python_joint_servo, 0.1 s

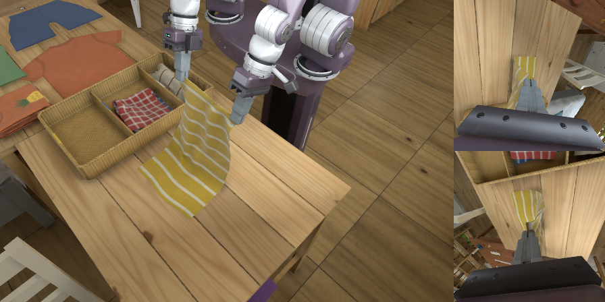R joints -26 -9 29 124 3 14 -69, 361 -39 292, 34 18 -92, -94 -1 -35, 2. L joints -2 -17 31 132 1 8 -89, 360 176 289, 43 -2 -90, 90 0 43, 2. Torso joints 777. Base. Camera 734 536 831, -42 -44 -79, -72 69 -1
right.servo_j([-0.455, -0.163, 0.506, 2.162, 0.046, 0.236, -1.202])
right.gripper.move(0.002)
left.servo_j([-0.042, -0.299, 0.545, 2.311, 0.017, 0.139, -1.549])
left.gripper.move(0.002)
torso.move(0.777)
base.move(0.000, 0.000, 0.000)

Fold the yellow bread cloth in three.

right.servo_j([-0.456, -0.160, 0.506, 2.163, 0.040, 0.241, -1.190])
right.gripper.move(0.000)
left.servo_j([-0.040, -0.294, 0.546, 2.310, -0.010, 0.142, -1.527])
left.gripper.move(0.001)
